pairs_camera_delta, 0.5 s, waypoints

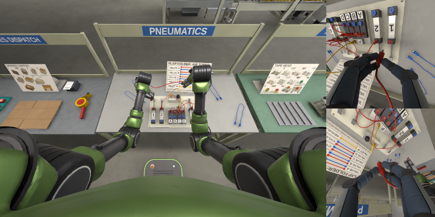R 145 -168 723, -33 16 93, -67 66 -35, 2, tips 0 -11 144, 12 10 148, -12 7 146. L -100 -86 865, 34 39 85, -93 3 36, 3, tips 0 10 144, 12 -12 147, -12 -8 146. Base. Head 0 60. Camera 937, 0 -50 -87

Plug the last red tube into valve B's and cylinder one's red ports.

R: position x=+18 y=+39 z=+94 rotation rx=-30.8 ry=-10.3 rz=+12.7 grip=-2 thumb thumb_x=+0 thumb_y=+14 thumb_z=-6 index index_x=+0 index_y=-17 index_z=-7 middle middle_x=+0 middle_y=-10 middle_z=-4 | L: position x=-16 y=-3 z=+53 rotation rx=-1.1 ry=-0.1 rz=+0.3 grip=-3 thumb thumb_x=+0 thumb_y=-12 thumb_z=-5 index index_x=+0 index_y=+12 index_z=-5 middle middle_x=+0 middle_y=+8 middle_z=-3 | base forward=+0 left=+0 turn_left=+0.0
